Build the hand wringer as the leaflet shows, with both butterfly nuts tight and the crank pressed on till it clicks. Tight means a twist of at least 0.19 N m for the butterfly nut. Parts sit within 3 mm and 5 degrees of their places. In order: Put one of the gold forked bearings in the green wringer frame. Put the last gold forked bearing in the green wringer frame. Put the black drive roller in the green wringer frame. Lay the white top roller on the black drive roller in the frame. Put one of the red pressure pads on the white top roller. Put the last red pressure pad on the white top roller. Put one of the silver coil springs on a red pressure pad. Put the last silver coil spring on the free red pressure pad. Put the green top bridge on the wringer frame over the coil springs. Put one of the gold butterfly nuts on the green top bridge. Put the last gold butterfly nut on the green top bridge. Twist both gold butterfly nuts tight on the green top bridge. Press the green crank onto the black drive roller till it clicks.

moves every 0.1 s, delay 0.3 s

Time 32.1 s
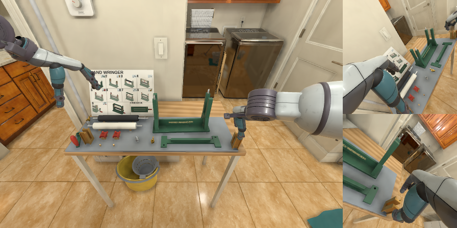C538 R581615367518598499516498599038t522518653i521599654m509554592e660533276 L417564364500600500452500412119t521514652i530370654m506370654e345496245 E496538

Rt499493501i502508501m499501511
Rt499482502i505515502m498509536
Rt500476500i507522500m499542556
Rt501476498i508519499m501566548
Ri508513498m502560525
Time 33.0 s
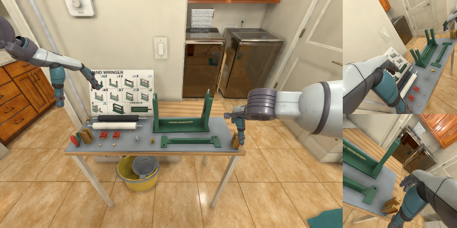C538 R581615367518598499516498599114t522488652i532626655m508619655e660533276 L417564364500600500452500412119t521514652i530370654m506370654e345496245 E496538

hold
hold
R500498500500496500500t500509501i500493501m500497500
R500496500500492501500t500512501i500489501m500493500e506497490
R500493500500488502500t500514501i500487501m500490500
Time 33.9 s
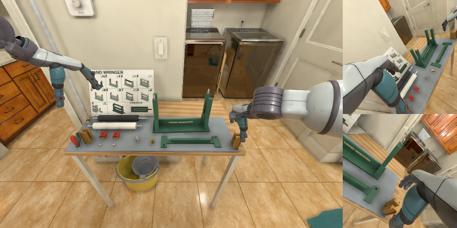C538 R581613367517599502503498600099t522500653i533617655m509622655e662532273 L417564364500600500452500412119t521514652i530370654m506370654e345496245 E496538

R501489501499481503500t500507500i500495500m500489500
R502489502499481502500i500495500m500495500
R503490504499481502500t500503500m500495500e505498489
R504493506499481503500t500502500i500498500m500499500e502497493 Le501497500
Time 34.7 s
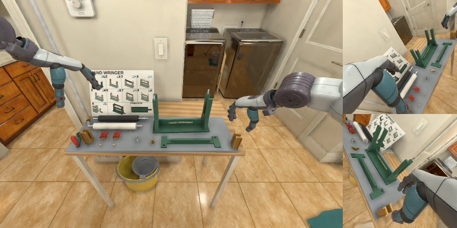C538 R582605369509599507450499586066t522515653i533601655m509602655e667533260 L417565364500600500452500412119t521514652i530370654m506370654e346495245 E496538

R503509504498481502500m500501500
R502510502498482501500
R501511501498482501500
R500510499498481501500e495500512
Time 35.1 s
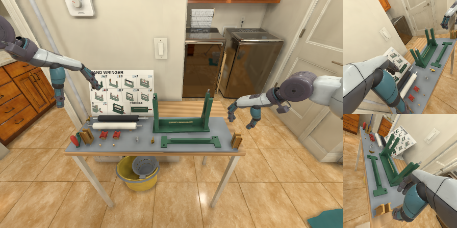C538 R584607372505600506428500569059t522519653i533598655m509599654e667534261 L417565364500600500452500412119t521514652i530370654m506370654e346495245 E496538

R501510498498481501500
R500510498497481501500
R500510497497482500500
R500509498498484500500
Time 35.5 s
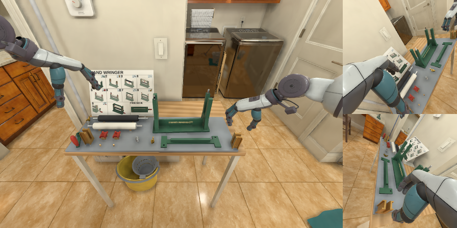C538 R584611371502600504412500547063t522516653i533599655m509600654e665535265 L417564364500600500452500412119t521514652i530370654m506370654e346495245 E496538

R500507498498486500500
R500506498498489500500
R500503499499493500500
hold
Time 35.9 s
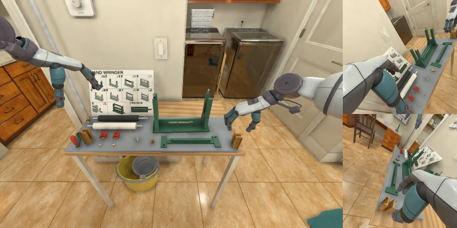C538 R584615370501600502403500524063t522516653i533599655m509600654e663536271 L417564364500600500452500412119t521514652i530370654m506370654e346495245 E496538

hold
hold
R500506496499500500500t500504500i500497500m500497500e500498500
R500511493499499500500t500506500i500495500m500495500
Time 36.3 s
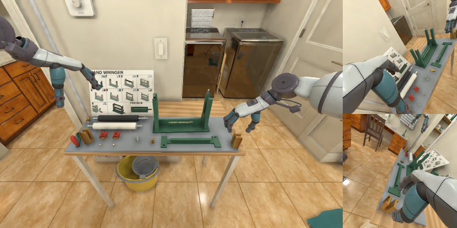C538 R584616370501600501401500515063t522516653i533599655m509600654e661537273 L417564364500600500452500412119t521514652i530370654m506370654e346495245 E496538

R500516492
R501518493t500504500i500495500m500495500
R501517495i500499500m500499500
R501512498t500510499i500495499m500495499
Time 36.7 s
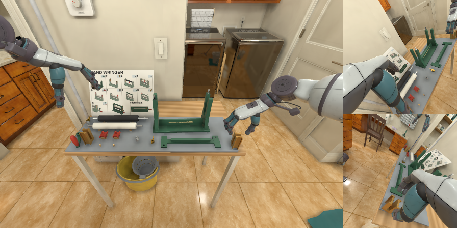C538 R584619368501600500401501514056t522520653i533596655m509597654e662537273 L417564364500600500452500412119t521514652i530370654m506370654e346495245 E496538

R500506500t499501500i500499500m500498500
R500502500t500505500i500496500m500497500
Rt500497501i500501501m500501501
Rt500498500
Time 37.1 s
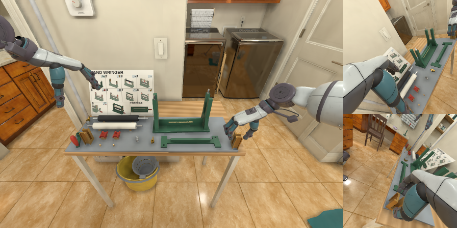C538 R584625366501600500401501514045t522526653i533592654m509592654e662539273 L417564364500600500452500412119t521514652i530370654m506370654e345495245 E496538

Rt499500500i500499500m500499500
Rt500505500i500494500m500495500
Rt500509500i500491500m500491500
Rt500511500i500489500m500489500
Rt500511500i500489500m500489500
Rt500509500i500493500m500493500
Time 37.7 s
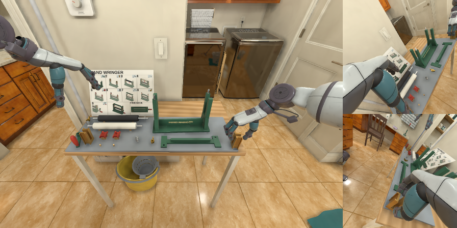C538 R584626366501600500401501514043t521526653i533590655m509591655e662539273 L417564364500600500452500412119t521514652i530370654m506370654e346495245 E496538

Rt500499499i500498499m500499499
Rt502514496i499491497m500494497
Rt503529489i498484494m499487493
Rt505540483i497479492m499482491
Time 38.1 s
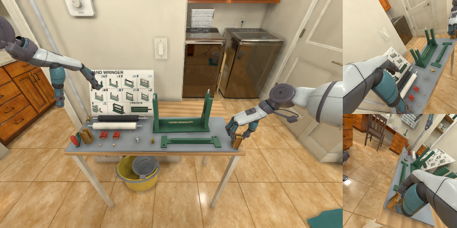C538 R584625366501600500401501514024t521536654i534580656m509580655e662539273 L417564364500600500452500412119t521514652i530370654m506370654e346495245 E496538

Rt505538484m499482492
Rt505538484i497478492m499481492
hold
hold
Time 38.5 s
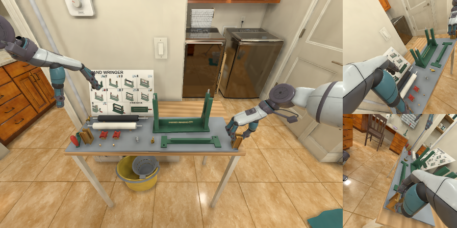C538 R584626366501600500401501514020t521538652i533579655m509579654e662540273 L417564364500600500452500412119t521514652i530370654m506370654e346495245 E496538

hold
R501489500
R500476500499499499500e501492498
R498459502500498500500e500486499
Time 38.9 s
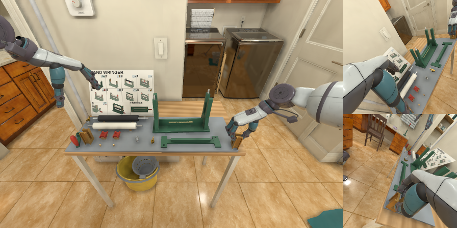C538 R584626366501600500401501514020t521539652i534579655m510579654e662540273 L417564364500600500452500412119t521514652i530370654m506370654e346495245 E496538

R495447502500497500500e499483500
R492439506500496500500
R490441509499496499500
R486445515499497499500e488482518 Le500502500
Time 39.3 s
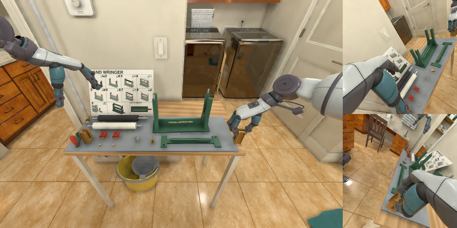C538 R584614367501600500401501512020t521538653i534578655m510579654e662537272 L417564364500600500452500412119t521514652i530370654m506370654e345495244 E496538

R482448520500497500500e484479523
R477452524500496500500e479480529
R474455529500496500500e475480532
R471463532499497499500e469482538
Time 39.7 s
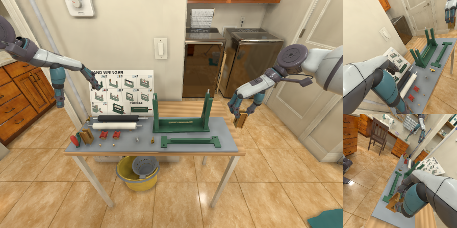C538 R579590371501600499400501507020t521538653i534578655m510579654e660530276 L417564364500600500452500412119t521514652i530370654m506370654e345495245 E496538

R468468535500497499500e466483538
R466475538500497500500e461484540
R465479540500497500500e457488541
R467487537501497500500e459493537
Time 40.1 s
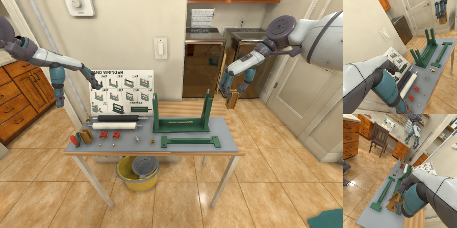C538 R568573384502600499400502502019t521538653i534578655m510578654e649522289 L417564364500600500452500412119t521514652i530370654m506370654e346495245 E496538

R472498531501497499500e464498530
R483509520e477502519
R492512511501499500500e489506510
R499508504e498504502
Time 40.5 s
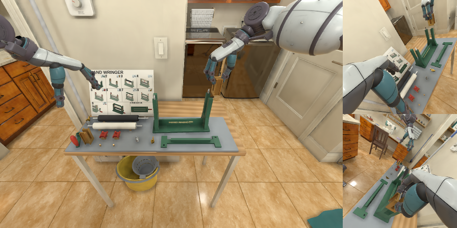C538 R554566400501600498400501497019t521538652i534578655m510578654e632517306 L417564364500600500452500412119t521514652i530370654m506370654e346495244 E496538

Re500501500
hold
hold
hold
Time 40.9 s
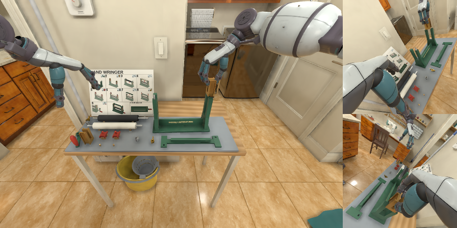C538 R551571404502600499400502495019t521538652i534578655m510578654e625518311 L417564363500600500452500412119t521514652i530370654m506370654e345495244 E496538

hold
R501500499
R501501499500501501500
R501504499
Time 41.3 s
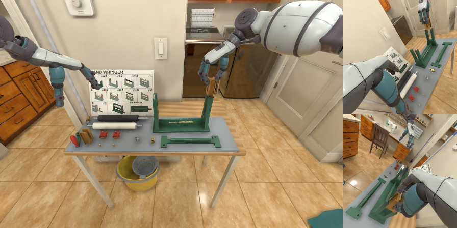C538 R551570404502600499400502495019t521538652i534578655m510578654e626518311 L417564364500600500452500412119t521514652i530370654m506370654e346495244 E496538

R501507499t506537484
R501509499
R500511500
R500520500
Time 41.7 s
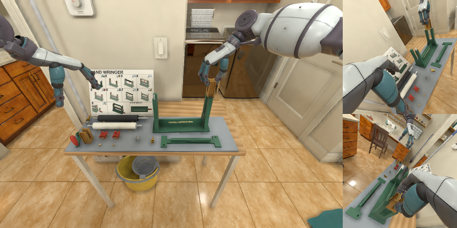C538 R551572404501600499400501496019t521538652i534578655m510578654e626519311 L417564364500600500452500412119t521514652i530370654m506370654e345495244 E496538

R500530499e502512501
R501540499e502514501
R500544500e502516500
R500542499e501519502
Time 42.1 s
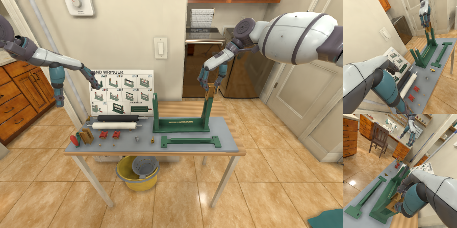C538 R551580404501600499400501496019t522539652i534578655m510578654e627522311 L417564364500600500452500412119t521514652i530370654m506370654e346495244 E496538

R500533499e501515501
R500521499e500508501
R500512499
R500504499
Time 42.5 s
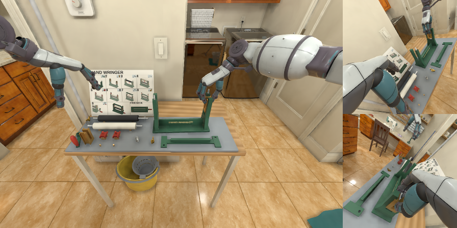C538 R551598404501600499400501496019t522539652i534578655m510578654e627529312 L417565364500600500452500412119t521514652i530370654m506370654e346495244 E496538

R500501499
hold
hold
hold
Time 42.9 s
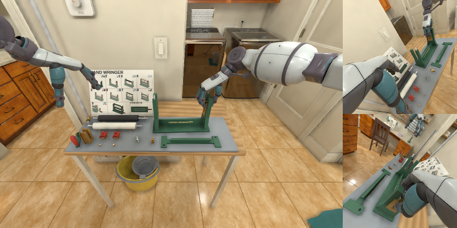C538 R551603404501600499400501496019t522539652i534578655m510578654e628532312 L417564364500600500452500412119t521514652i530370654m506370654e346495244 E496538

Li501500500
Li502500500m502500500
Li503500500m503500500
hold
Li502500500
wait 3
R499500500t503520494i498489497m499491497 L499494500500503501500t500497501i500506501m500504500
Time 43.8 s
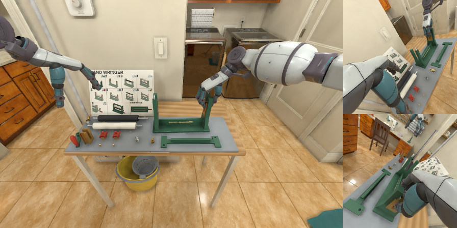C538 R551603404501600499400501496019t521539652i534578655m510578654e628532312 L417564364500600500452500412119t521514652i534371654m509370654e346495244 E496538

Rt500501500i500499500m500499500 L496490501501507501500t500494501i500510501m500507500
R500499500t500499500i500501500m500501500 L489498504502511502500t500490501i500512500m500510500
R500497500 L483513508502514503500t500489501i500511500m500510500
R499489500t500500499i500501499m500501499 L481525510502516503500t500489500i500510500m500511500
R499478500 L483531510502517503500t500490500i500510500m500511500
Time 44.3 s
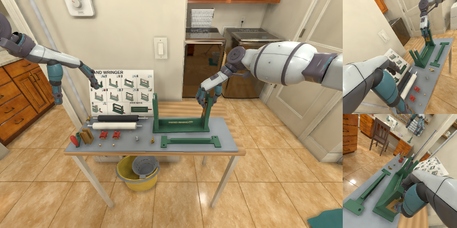C538 R551603405501600499400501496021t521537653i534579655m509579654e627532313 L416562364499600501446500416112t522509653i534379655m509375654e345496245 E496538

R500468500500501500500t500497500i500505500m500504500e502486496 L484533508503518503500t500489500i500511500m500511500
R502464499500503500500t500492500i500508500m500509500e503482495 L484533506503518502500t500489500i500511500m500511500
R504464498500509500500t500489501i500510501m500511501e509481490 L484534506503517502500t500489500i500511500m500511500
R506465497500515500500t500491500i500508500e516482484 L486534507503517502500t500490500i500510500m500511500
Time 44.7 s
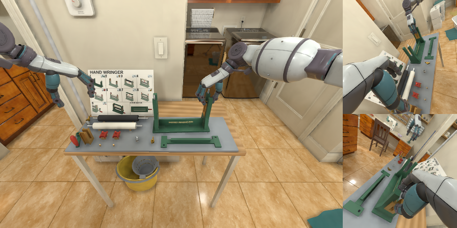C538 R551597404501600499400501496024t521536652i534581654m510580654e628531312 L409572368495600505428500431085t522496653i534392655m509389654e343503247 E496538

R510468494500518500500e520480479 L487534507504517502500t500491500i500505500m500511500
R515469492501519501500t500498500 L487533507504517502500t500492500i500504500m500505500
R519472489501519501500 L486534506504517502500t500498500m500504500
R522475487500519500500 L487535505504517502500t500497500
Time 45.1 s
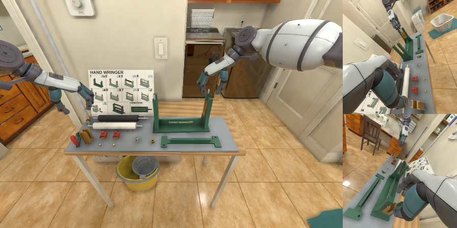C538 R553582404501600499401501512046t521525653i534591655m510591655e631523308 L402587371494599511412500452059t522483653i534405655m509402654e342513252 E496538

R525478486500519500500 L488536505504517501500t500495499i500504499m500504499
R526481486500519500500e524488468 L490536505504517501500t500499500i501500500m501500500
R528484485500519500500e523489467 L492533503503515501500t500499500i500499500
R530485484500518500500e523493466 L495527501503513501500t500501500
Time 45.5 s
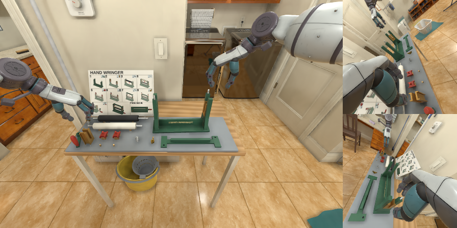C538 R561571399501600500408501540048t521524653i534593655m510592655e641516297 L397602374495598519403500476050t522478653i533408655m509408654e342521257 E496538

R531488482500518500500 L497519499502509501500
R529489482500518500500e522506468 L499512499502506500500
R530492482500519500500e521512470 L500506499501503500500
R530496483500519500500e520518472
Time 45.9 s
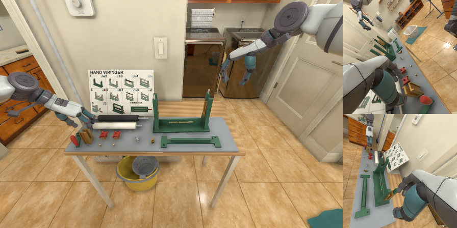C538 R573564392501600500423501563048t521524653i534593655m510592655e652512283 L394615375499597524400500497048t522476653i534408654m509408654e344528262 E496538

R526502487500517500500e517519476 L500499501
R521509491500514500500
R512512495500510499500
R504510498500507499500
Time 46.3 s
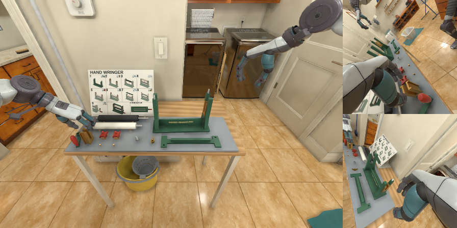C538 R586561385500600500443500582048t521524653i534593655m510592655e661517270 L394617375500597525400500501048t522476653i534408654m509407654e344530263 E496538

R500506500
hold
hold
hold
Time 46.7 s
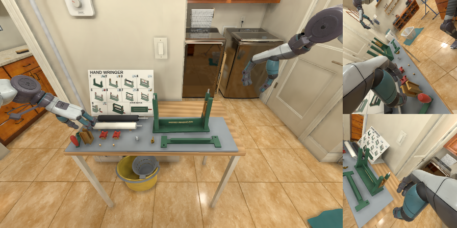C538 R590565383500600500455500589048t521524653i534593655m510592655e664521264 L394617375500597525400500500048t522476653i534408654m509407654e344530263 E496538

L500509497
L499517494499501500500
L498521495
L499517499
L500510501
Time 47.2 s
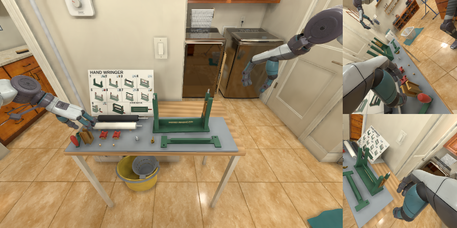C538 R590565383500600500455500589048t521524653i534593655m510592655e664521264 L394618375500597525400500500048t522476653i534408654m509407654e343530263 E496538

hold
hold
hold
Lt500498500i500501500m500502500
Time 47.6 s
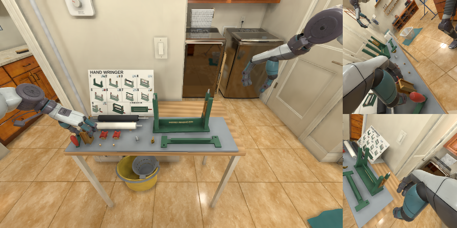C538 R590565383500600500455500589048t521524653i534593655m510592655e664521264 L393625374500597524400500501048t522476653i534408654m509407654e344533264 E496538

Lt500495500i500505500m500505500
R500500500 Lt500492500i500508500m500508500
Lt500490500i500510500m500510500
Lt500490500i500511500m500511500
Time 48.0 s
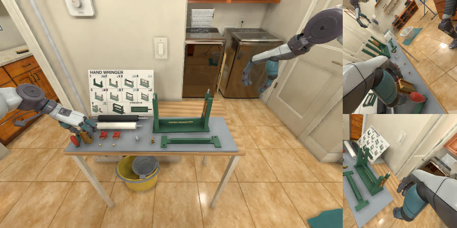C538 R590565383500600500455500589048t521524653i534593655m510592655e664521264 L393625374500597524400500501047t522475653i533408654m509408654e344533264 E496538

Lt500490500i500511500m500511500
Lt500502500i500505500m500505500
Lt501488496i499505498m499506497
L499501500t503472490i498511495m498511494
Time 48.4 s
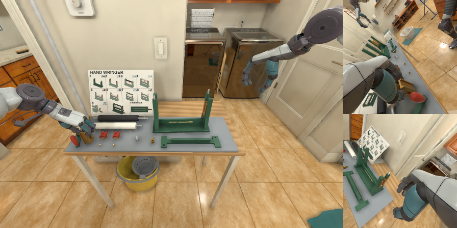C538 R590565383500600500455500589048t521524653i534593655m510592655e664521264 L393625374500597524400500501025t522465653i534420655m510420655e344533264 E496538

Lt505459483i497517493m498516491
Lt505465486i498517494m499515493
Lt504471490i498516495m500514494
Lt503475492i498514496m500512495
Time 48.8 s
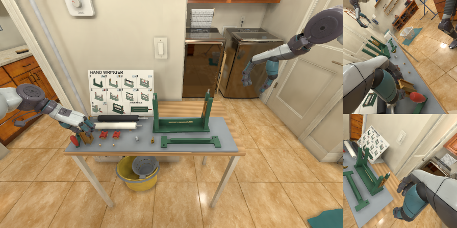C538 R590565383500600500455500589048t521524653i534593655m510592655e664521264 L393625374500597524400500501021t521463652i533421654m509422654e344533264 E496538

hold
Lt503474491
L500498500
L500488500
L500475500t503472491i499516495m499513495
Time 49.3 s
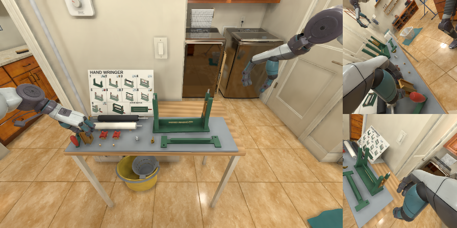C538 R590565383500600500455500589048t521524653i534593655m510592655e664521264 L393625374500597524400500501021t522463652i533421654m509422654e344533264 E496538

L500458500t503468488i498518494m499515493
L501446499t504464486i498520493m499517492
L503440496t504463485m498518492
L504441492
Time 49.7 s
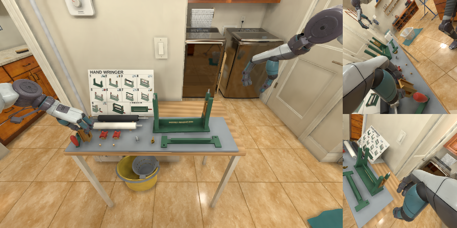C538 R590565383500600500455500589048t521524653i534593655m510592655e664521264 L393619374500597524400500501021t522463652i534421654m509422654e344531263 E496538

L506444484
L508447477
L510450470
L512453467
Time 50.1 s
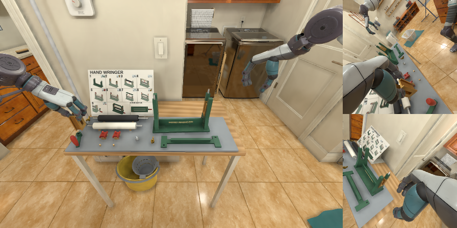C538 R590565383500600500455500589048t521524653i534593655m510592655e664521264 L394595372500597525400500501020t522462652i534421654m508423654e342524258 E496538

L511459467
L508466470
L505475477
L503483485
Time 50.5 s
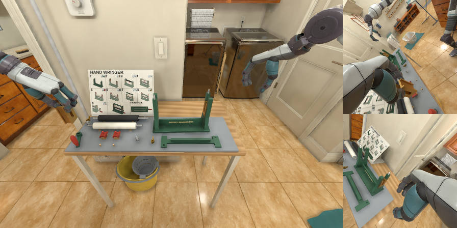C538 R590565383500600500455500589048t521524653i534593655m510592655e664521264 L399575359500597525400500501020t522462652i534421654m508423654e339519246 E496538

L502491493
hold
hold
L500499500
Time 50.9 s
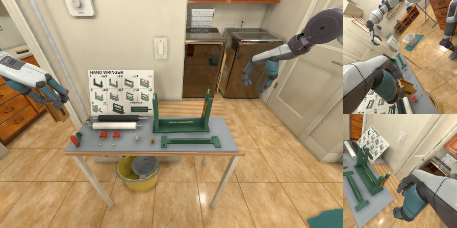C538 R590565383500600500455500589048t521524653i534593655m510592655e664521264 L400565350500597525400500501020t522462652i534421654m508423654e336519238 E496538

Li496521493
hold
L499498499
L498498498500499500500
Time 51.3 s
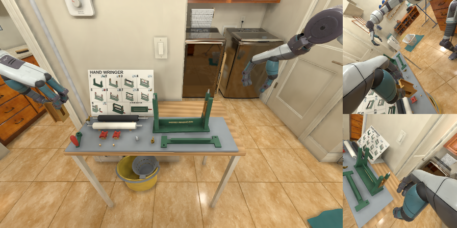C538 R590565383500600500455500589048t521524653i534593655m510592655e664521264 L400565350500597524400500501020t522462652i534421654m508423654e336519238 E496538

L497498498
L497497498
L496497497500499501500
L494497497500498501500
